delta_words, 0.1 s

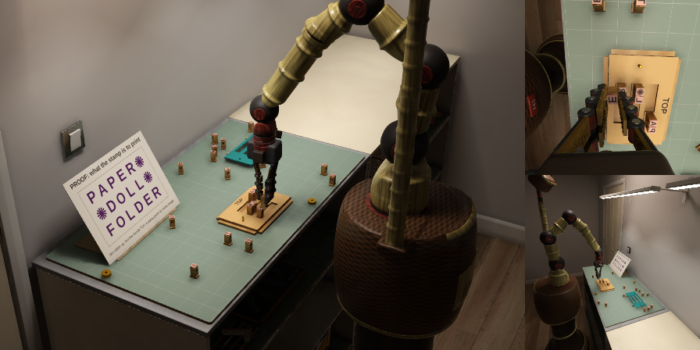R 7 1206 1919, 1 100 -2, -91 1 42, 15. Base. Camera 2228, 0 51 86, 100 0 0

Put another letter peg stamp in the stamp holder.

R left 2 down 7 away 27 tipaway 1 cw 5 close 6 B500500500
